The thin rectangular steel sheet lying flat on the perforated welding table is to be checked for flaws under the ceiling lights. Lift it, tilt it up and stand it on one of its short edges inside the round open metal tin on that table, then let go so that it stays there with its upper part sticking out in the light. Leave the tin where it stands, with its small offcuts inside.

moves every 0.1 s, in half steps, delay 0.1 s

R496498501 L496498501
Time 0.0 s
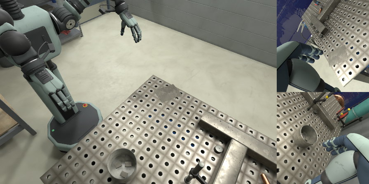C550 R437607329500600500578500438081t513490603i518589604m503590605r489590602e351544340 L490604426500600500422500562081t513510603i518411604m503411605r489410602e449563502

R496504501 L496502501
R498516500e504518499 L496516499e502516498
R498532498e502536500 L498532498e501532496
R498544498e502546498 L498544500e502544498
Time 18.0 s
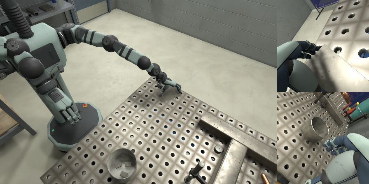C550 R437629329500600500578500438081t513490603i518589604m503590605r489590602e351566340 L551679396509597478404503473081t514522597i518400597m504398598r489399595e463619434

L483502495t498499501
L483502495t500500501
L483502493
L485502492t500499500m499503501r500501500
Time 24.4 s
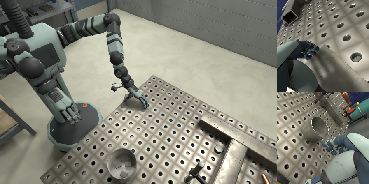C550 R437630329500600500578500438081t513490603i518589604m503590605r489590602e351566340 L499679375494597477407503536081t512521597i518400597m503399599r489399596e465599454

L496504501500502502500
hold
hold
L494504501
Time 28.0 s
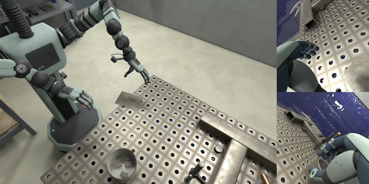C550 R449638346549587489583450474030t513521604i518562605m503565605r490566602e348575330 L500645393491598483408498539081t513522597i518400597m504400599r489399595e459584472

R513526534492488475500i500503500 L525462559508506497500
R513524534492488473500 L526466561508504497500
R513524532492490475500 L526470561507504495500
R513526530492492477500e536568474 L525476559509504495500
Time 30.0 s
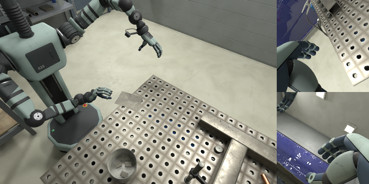C550 R463673386598516487516401498040t512514604i518566605m503566605r490566602e372674347 L517632431500600500412500547081t513522597i518400597m504400599r489399595e453584494

R505534509498498488500e487534547
R503526506499500492500e488526538
R500516502499500494500e492518528
R500508500e496510515
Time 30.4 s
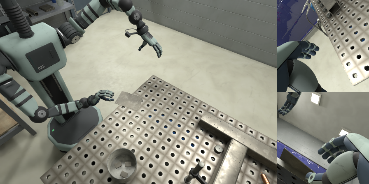C550 R465679388599508487508400500040t512514604i518566605m503566605r490566602e369682358 L517632431500600500412500547081t513522597i518400597m504400599r489399595e453584494

hold
hold
hold
hold
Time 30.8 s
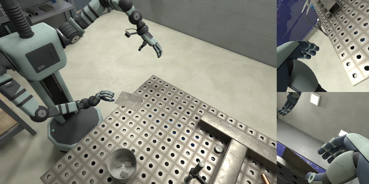C550 R465680388599507487507400500040t512514604i518566605m503566605r490566602e368683360 L517632431500600500412500547081t513522597i518400597m504400599r489399595e453584494

L498498498
R496498499 L500496498
L499496496
R496498499 L498498498
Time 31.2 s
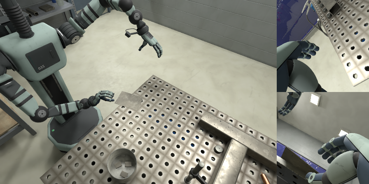C550 R465680388599507487507400500040t512514604i518566605m503566605r490566602e368683359 L518632430500600500412500547081t513522597i518400597m504400599r489399595e453584493

hold
hold
R500496500t500501500i500499500m500499500r500499500
R504496499t500504500i500495500m500495500r500495500e499504508
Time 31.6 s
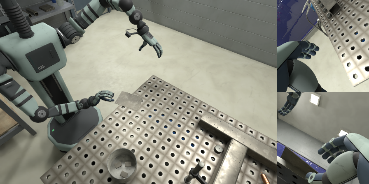C550 R465680388599507487507400500040t512514604i518566605m503566605r490566602e368683359 L518632430500600500412500547081t513522597i518400597m504400599r489399595e453584493

R512498498t500505500e500506514
R517498495i500495500m500495500r500495500e504504516
R523498494t500504500i500496500m500496500r500497500e507502519
R529500493t501506499i500496499m500498499r500498500e510502523
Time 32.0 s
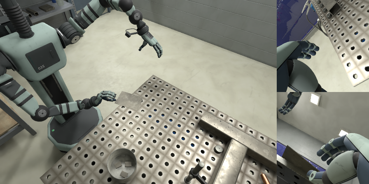C550 R469680387599507487507400500030t512518604i518560605m503561605r490561602e368684361 L518632430500600500412500547081t513522597i518400597m504400599r489399595e453584493

R531498493t500499500i500499500m500499500e516500524
R530498495t500499500i500499500
R524496496t501507499i500495500m500497500
R518496497t500499501i500501500m500499500
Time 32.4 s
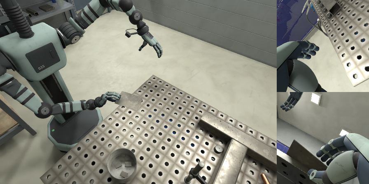C550 R476680387599507487507400500027t513519604i518558605m503559605r490559602e371684366 L518632430500600500412500547081t513522597i518400597m504400599r489399595e453584493

R512496498t500502500i500499500m500499500
R506496499t499497501i500503500m500501500
hold
R498498500
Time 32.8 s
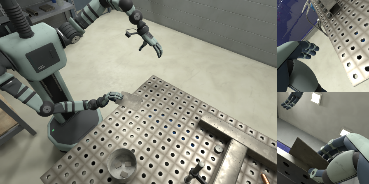C550 R479679386599507487507400500024t513521604i518557605m503558605r490559602e373682368 L518632430500600500412500547081t513522597i518400597m504400599r489399595e453584493

Rt500499500
hold
Rt500503500i500499500m500499500r500498500
Rt500505500i500496500m500495500r500495500
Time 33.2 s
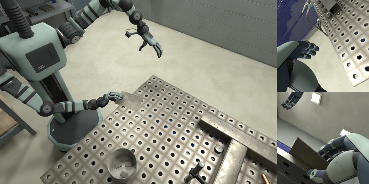C550 R479680386599507487507400500026t512520604i518558605m503558605r490559602e373682368 L518632430500600500412500547081t513522597i518400597m504400599r489399595e453584493

Rt500505500r500495500
Rt500505500i500496500m500495500r500495500
Rt500504500i500496500m500495500r500495500
Rt500504500i500496500m500495500r500495500
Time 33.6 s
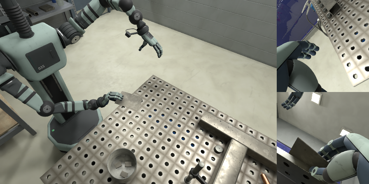C550 R479680386599507487507400500016t513526605i518554605m503553605r490554602e373682368 L518632430500600500412500547081t513522597i518400597m504400599r489399595e453584493

Rt500504500i500496500m500495500r500495500
Rt500504500i500496500m500495500r500495500
Rt500505500i500495500m500495500r500495500
Rt500505500i500495500m500495500r500494500
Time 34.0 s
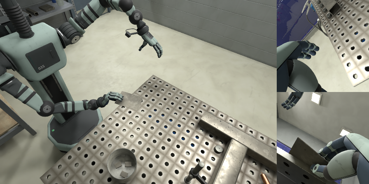C550 R479680386599507487507400500006t513530605i518549605m503547605r490548602e373682368 L518632430500600500412500547081t513522597i518400597m504400599r489399595e453584493

Rt500505500i500495500m500495500
Rt500501500i500495500
Rt501507498i500497499m500498499r500498499
Rt502519492i499492496m500495497r500496498
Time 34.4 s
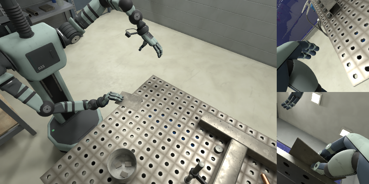C550 R479679386599507487507400500000t513532605i518544606m503544606r489544603e373682368 L518632430500600500412500547081t513522597i518400597m504400599r489399595e453584493

Rt504529484i499487492m501492494r501495498
Rt504531482i499485492m501491494r501495498
Rt504530483i500485492m501490494
R496498501502500500500r501494497
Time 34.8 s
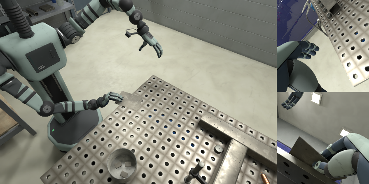C550 R479680386599507487507400500000t513535604i515543604m504544605r489543603e373682368 L518632430500600500412500547081t513522597i518400597m504400599r489399595e453584493

hold
R498498500
hold
hold
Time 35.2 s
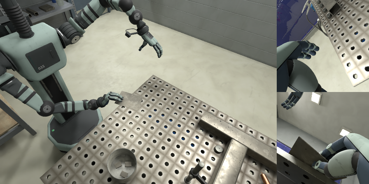C550 R479680386599507487507400500000t513535604i516543604m506543605r489543602e373682368 L518632430500600500412500547081t513522597i518400597m504400599r489399595e453584493

R498496500
R498492500502500502500
R500486498503500506500
R500482498505500509500
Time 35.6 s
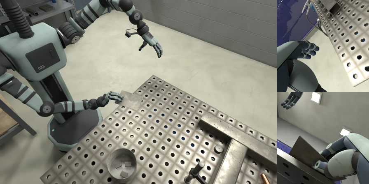C550 R479679386599508487508400499000t513535604i516543604m506543605r489542602e373682368 L518632430500600500412500547081t513522597i518400597m504400599r489399595e453584493

R502476498508500511500
R502470498508500513500
R502466498506500515500
R502462498509500519500
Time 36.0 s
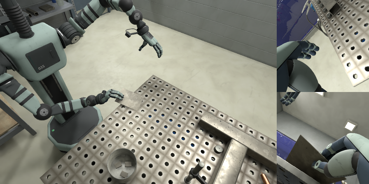C550 R480674386598518488518402494000t513535604i516543604m506543605r490541602e373680361 L518632430500600500412500547081t513522597i518400597m504400599r489399595e453584493

R501460496509500521500
R501460494509500521500
R503464493507500521500m499490495r500498499e505486479
R505464495507500521500
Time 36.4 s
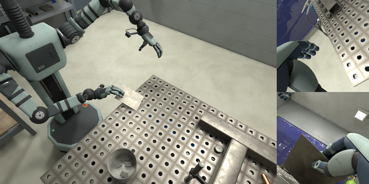C550 R481666385593534490533407487000t514535604i516544604m505543605r490540601e374676354 L518632430500600500412500547081t513522597i518400597m504400599r489399595e453584493

R507466495507500521500
R509466493509500521500
R509466493509500521500
R509466493507500519500
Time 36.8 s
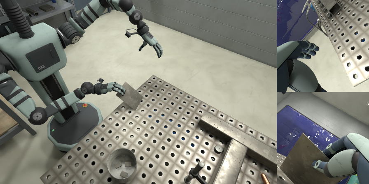C550 R483660384586550492548414482000t514535604i516544604m505542605r489540601e376672350 L518632430500600500412500547081t513522597i518400597m504400599r489399595e453584493

R509466491507500519500
R510466488509500521500e512484496
R508468487507500519500e510490502
R506474489506500515500t501528484i500482491m499489493e509492505
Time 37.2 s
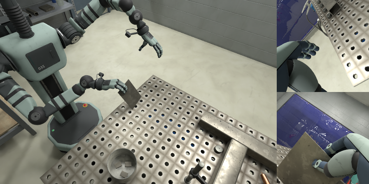C550 R486654381577563495561424477000t514536604i516545605m505542605r489540601e379668348 L518632430500600500412500547081t513522597i518400597m504400599r489399595e453584493

R505478491506500511500
R501484492504500510500
R499490494503500506500m500491495
R499492496503500504500
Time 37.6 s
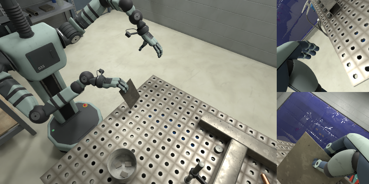C550 R487650379571570498567431474000t514536604i517545605m504542605r489540601e381666349 L518632430500600500412500547081t513522597i518400597m504400599r489399595e453584493

hold
hold
R496498499
hold
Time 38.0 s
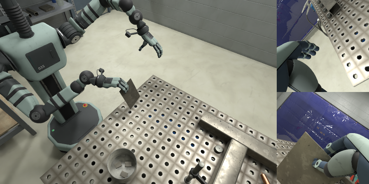C550 R487650379570571498568432474000t514537604i517546605m503542605r489540601e381666349 L518632430500600500412500547081t513522597i518400597m504400599r489399595e453584493

hold
R498494500498500500500
R498492500t500527485m501492495
R500486498498500502500
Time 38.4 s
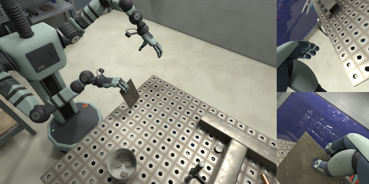C550 R487649379570571498568432474000t514537604i517546605m503542605r489540601e381666349 L518632430500600500412500547081t513522597i518400597m504400599r489399595e453584493

R501480496499500504500
R505474491497500507500
R506470489497500509500
R508464485497500509500
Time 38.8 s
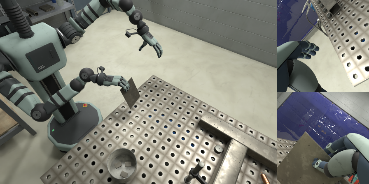C550 R488646378567574497571434475000t514536604i517546605m502542605r489540601e383665350 L518632430500600500412500547081t513522597i518400597m504400599r489399595e453584493

R509462480498500510500
R510464472498500510500
R509466468499500508500t499527485r501499500
R507468465501498506500e517480507
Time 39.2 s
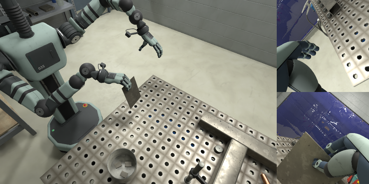C550 R491639373561579495576440476000t514537604i517546605m502542605r489540601e388661354 L518632430500600500412500547081t513522597i518400597m504400599r489399595e453584493

R502472461503498504500e513474494
R499474456503496504500e505462469
R495474454503494504500e500444447
R489478453503496504500e495440444
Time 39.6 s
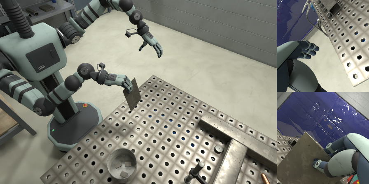C550 R493633364558581498579443477000t513537604i517546605m502542605r490541602e390655352 L518632430500600500412500547081t513522597i518400597m504400599r489399595e453584493

R487480453503496504500e492448451
R488482451503494504500e492454461
R490486449503494504500e489462465
R492488451502494502500t498527485m502491495e487464468
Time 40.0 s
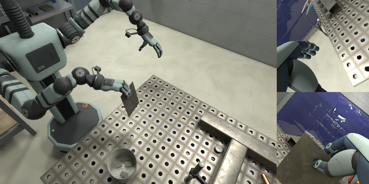C550 R491630355556583501581446479000t513537604i517546605m502542605r490541602e389644341 L518632430500600500412500547081t513522597i518400597m504400599r489399595e453584494

R491488453502494502500e488464472
R488488451502494502500e483466470
R488492449500494502500e481468471
R490496449500496502500e484470476
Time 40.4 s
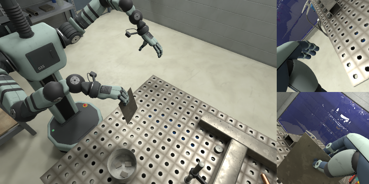C550 R489628343554584505583448482000t513536604i517546605m501542605r490541602e385637334 L518632430500600500412500547081t513522597i518400597m504400599r489399595e453584494

R490494449500496500500e482470476
R490494451500496500500e483468478
R490496449e483470480
R488498451502496500500e483472482
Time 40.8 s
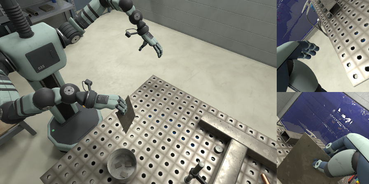C550 R488627333553585507584449485000t513536604i517546605m501542605r490541602e381630329 L518632430500600500412500547081t513522597i518400597m504400599r489399595e453584494

R488498449500496502500e488470486
R488498447500496502500e491470491 Le501500496
R490498447e491470493 Le501500494
R488498447500498500500e495468495
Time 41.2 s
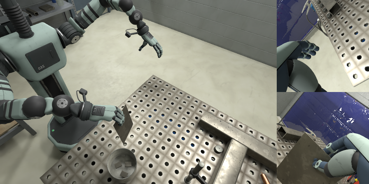C550 R486628320551585509585450487000t513536604i517546605m501542605r490541602e377624325 L518632430500600500412500547081t513522597i518400597m504400599r489399595e453584494

R486496448500498500500e498468498
R488496447500496500500t498526485i499480490m503490494e501464506
R488496447
R488498449500498500500
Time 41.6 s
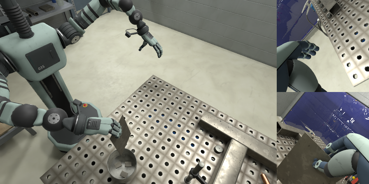C550 R485628308551585510586450489000t513536604i517546605m502542605r490541602e376617324 L518632430500600500412500547081t513522597i518400597m504400599r489399595e453584494

R487502455
R488502459500498500500e537456545
R487500466e543460554
R487490470
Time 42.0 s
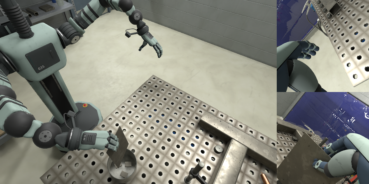C550 R483628298550586512586450490000t513536604i517545605m502542605r490541602e381609330 L518632430500600500412500547081t513522597i518400597m504400599r489399595e453584494

R486496478500500500500
R486502486
R489502492t497526485i499480489r500499500e495506493
Re495504493
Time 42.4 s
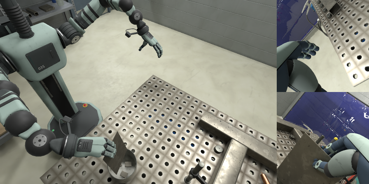C550 R482628293550586511586451490000t513536604i517545605m502542605r490541602e383607333 L518632430500600500412500547081t513522597i518400597m504400599r489399595e453584494

R492498503
Ri498482490m503489493r500498499
hold
hold
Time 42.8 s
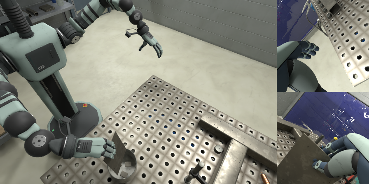C550 R481628293550586511586451490000t512536604i518545605m502542605r490541602e382607332 L518632430500600500412500547081t513522597i518400597m504400599r489399595e453584494

Ri498483491
hold
Re500504500
R494500503e497504496
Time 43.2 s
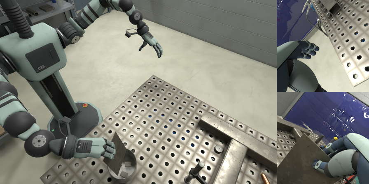C550 R481628293550586511586451490000t512536604i517545605m502542605r490541602e382607332 L518632430500600500412500547081t513522597i518400597m504400599r489399595e453584494

R494500501500502502500i499481490e493502493
R492502503502504502500e493502493
R493504505502506502500e497502496
R494506503503506504500e500502498
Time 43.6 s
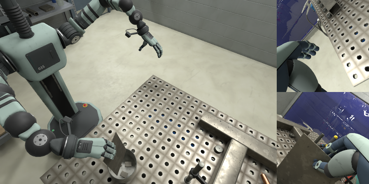C550 R481628293550586511587452489000t512536604i517545605m502542605r490541602e380607330 L518632430500600500412500547081t513522597i518400597m504400599r489399595e453584494

R494510503503506504500i498482491
R494514503501506504500
R496518503501506504500
R496520503
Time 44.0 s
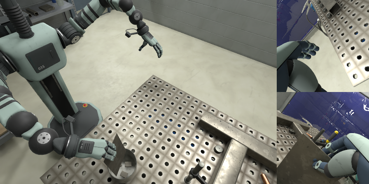C550 R482632293547588510588455484000t512536604i519544605m502542605r489542602e379607329 L518632430500600500412500547081t513522597i518400597m504400599r489399595e453584494

R495522505502502502500i497483491
R495524505
R496526503500502500500
R496526503
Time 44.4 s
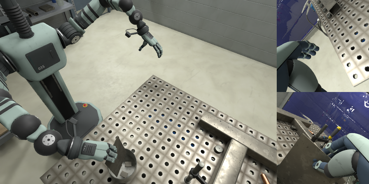C550 R482637293546588510588456482000t512536604i519544605m502542605r489542602e378610327 L518632430500600500412500547081t513522597i518400597m504400599r489399595e453584494

R495524505
R495522505500500500500
R496520503
R496516501
